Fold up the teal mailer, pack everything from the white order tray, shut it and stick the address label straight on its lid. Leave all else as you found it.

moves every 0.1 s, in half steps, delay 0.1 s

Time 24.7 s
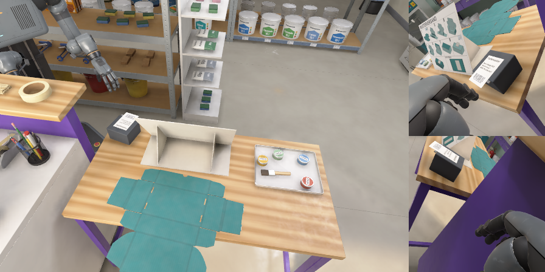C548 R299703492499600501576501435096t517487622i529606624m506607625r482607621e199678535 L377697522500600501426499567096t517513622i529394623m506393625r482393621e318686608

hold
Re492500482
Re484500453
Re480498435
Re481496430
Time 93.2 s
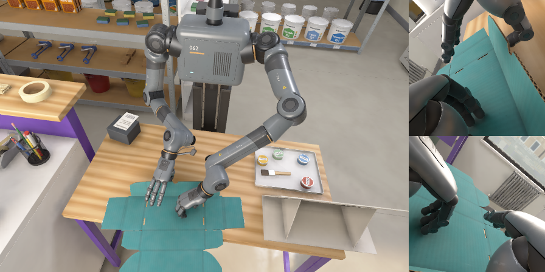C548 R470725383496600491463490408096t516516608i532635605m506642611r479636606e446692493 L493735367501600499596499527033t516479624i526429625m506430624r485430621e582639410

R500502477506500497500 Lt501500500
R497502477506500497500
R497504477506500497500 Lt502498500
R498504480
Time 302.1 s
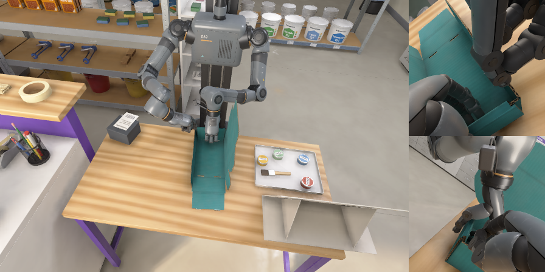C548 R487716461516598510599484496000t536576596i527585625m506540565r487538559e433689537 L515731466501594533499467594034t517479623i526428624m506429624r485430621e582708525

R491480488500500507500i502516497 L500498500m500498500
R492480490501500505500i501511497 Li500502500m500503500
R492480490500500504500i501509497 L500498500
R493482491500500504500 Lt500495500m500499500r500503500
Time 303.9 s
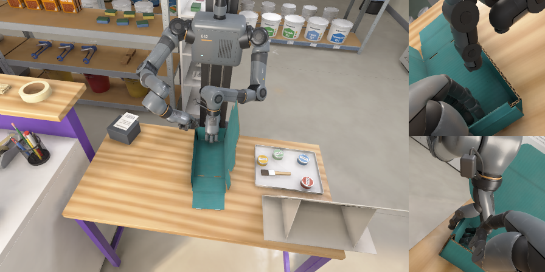C548 R484709457510599511600491497000t535577595i529610621m506540565r487538559e433683532 L515731466501594533499467594030t517475623i526430625m506427624r485429621e582708525

R517448475497500501500 Lt500511500i501491499m500493500r499491500
R517442475 L502506501t500511500i501491499m500493500r499491500
R515442474497500501500 L500506500i501493500
R516444472496500502500 L500504500i500496500r500498500
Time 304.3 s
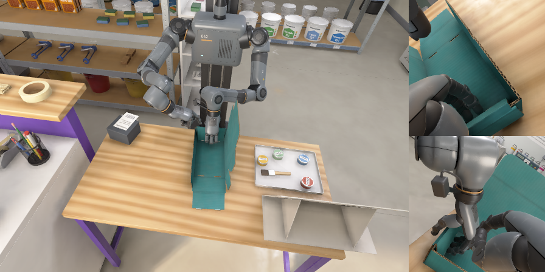C548 R488698452509599509600491497000t535577595i529610621m506540565r487538559e436677527 L515732466501594533500467594048t517485624i527421624m506420624r484420621e582708526

R516446472496500502500 L500502500i500499500
R515446474497500501500 L502504501
R518446473497500501500 L500506500
R521446473497500501500 L500506500
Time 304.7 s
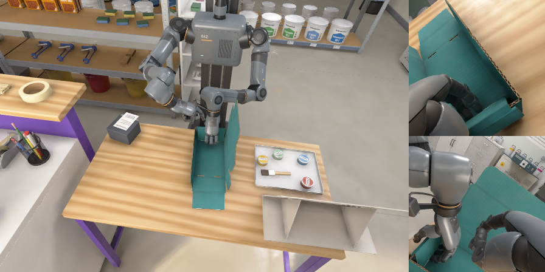C548 R491686446508599507600492497000t535577595i529610621m506540565r487538559e441669521 L515732466501594533500467594052t517487624i527419624m506419624r484419621e582708526

R527448474496500500500
R536450479495500501500 L501506503
R539454481
R542456481496500500500
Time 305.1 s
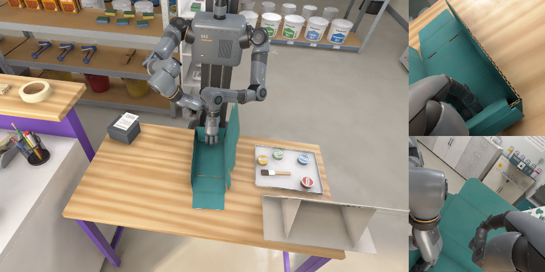C548 R498675441507600504600493498000t535577595i529610621m506540565r487538559e447661515 L515732465501595533500467595051t517487624i527420624m506419624r484419621e583708526

R542458481496500500500
R540458479496502500500 Li500498501
R543462482
R547470484497500501500
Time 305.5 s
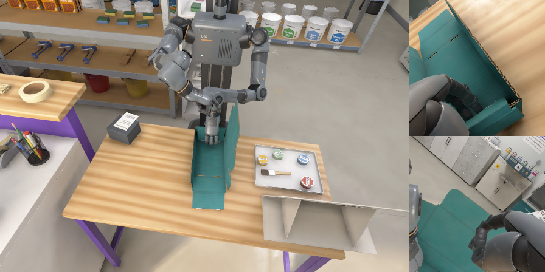C548 R507665436508600502600492497000t535577595i529610621m506540565r487538559e456652512 L515732465501595532500468595051t517487624i527420625m506419624r484419621e583708526

R551480488
R557494494497500501500
R560502496
R561506494
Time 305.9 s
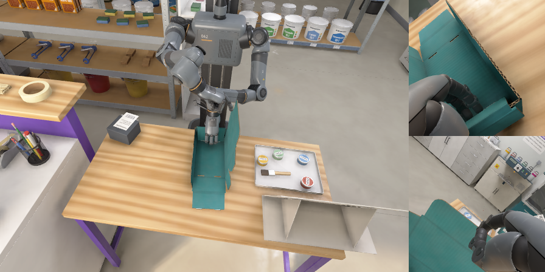C548 R519662435507600500600493498000t535577595i529610621m506540565r487538559e465646510 L515732465501595532500468595052t517487624i527420625m506419624r484419621e583708526

R559510495 Li500497500
R551518496
R534532497
R514548499
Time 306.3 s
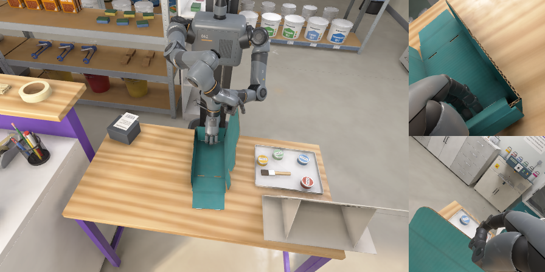C548 R531665434507600500600493498000t535577595i529610621m506540565r487538559e474644509 L515732466501595532500468595052t517487624i527420625m506419624r484419621e583708526

R503546499
R500522500
Li500497500
R500500500
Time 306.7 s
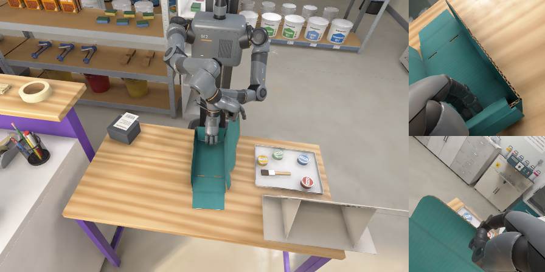C548 R532672434507600500600493498000t535577595i529610621m506540565r487538559e474649510 L515732465501595533500467595052t517487624i527420625m506419624r484419621e583708526

hold
R491502499 Li500497500
R479502499
R469502501e472504500
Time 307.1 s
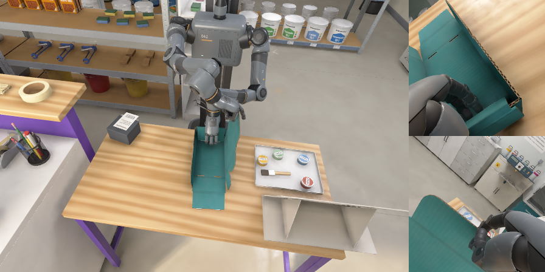C548 R531672434507600500600493498000t535577595i529610621m506540565r487538559e473650510 L515732466501595533500467595052t517487624i527419624m506419624r484419621e583708526

R468502500
R468504500
R469504501 Li500496501
R472502500
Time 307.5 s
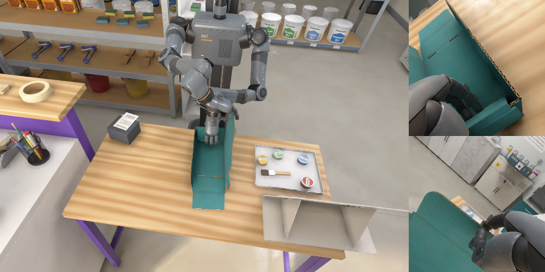C548 R524673434507600500600493498000t535577595i530610621m506540565r487538559e468651510 L515732466501595533500467595052t517487624i527419624m506419624r484419621e583708526

R470502499
R470504499
R469504498 L500508500
R469502498 Lm500501500
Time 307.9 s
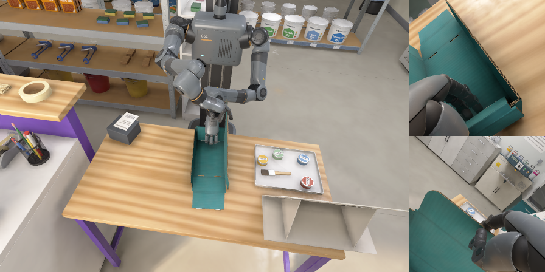C548 R517673434507600500600493498000t535577595i530610621m506540565r487538559e463653510 L515732466501595532500468595052t517487624i527419625m506418625r484419621e583708526

R470502499
R478502498
hold
R498500499
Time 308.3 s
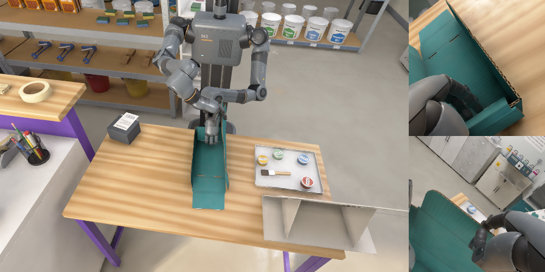C548 R512674434507600500600493498000t535577595i530610620m506540565r487538559e460654511 L515732465501595532500468595051t517487624i527420625m506419625r484419621e583708526

Li500495500
hold
R498484499
R496454500
R479454508503500499500
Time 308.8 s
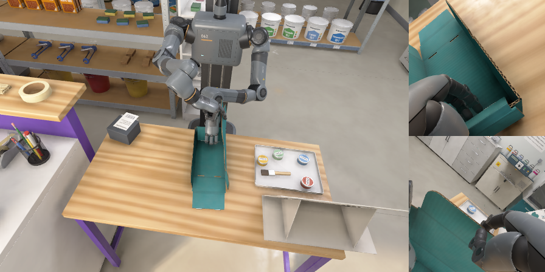C548 R512672434507600500600493498000t535577595i530610620m506540565r487538559e460653511 L515732465501595532500468595051t517487624i527420625m506419625r484419621e583708526

R451486520506500501500 Li501494500
R431516527509500501500
R425524528509500501500
R434536529511500502500
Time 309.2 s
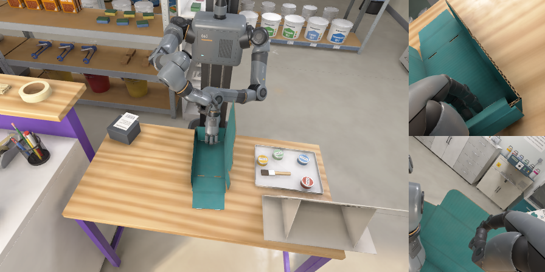C548 R503668438507600503600493497000t535577595i530610621m506540565r487538559e454653512 L515732466501595532500468595052t517487624i527419625m506419625r484419621e583708526

R453554528510500503500e457534518
R463568527510498503500
R466572531511498502500
R466574531511500502500
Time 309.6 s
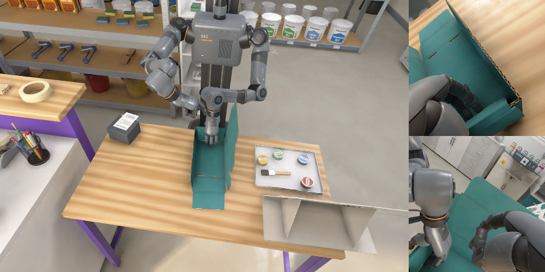C548 R491678445505599510600496497000t535577595i530610621m506540565r487538559e444662517 L515732466501595532500468595052t517487624i527419625m506419625r484419621e583708526

R466574531508500502500
R466572531508500502500
R464570530510500503500 Li501494500
R465570528510500503500
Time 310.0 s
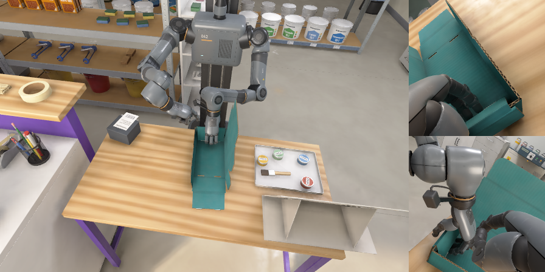C548 R483694452503599516600497497000t535577595i530610621m506540565r487538559e437672523 L515732466501595533500467595052t517487624i527419625m506419625r484419621e583708526

R466572526508498502500
R475568522508498502500
R491562515
R504558509503500502500
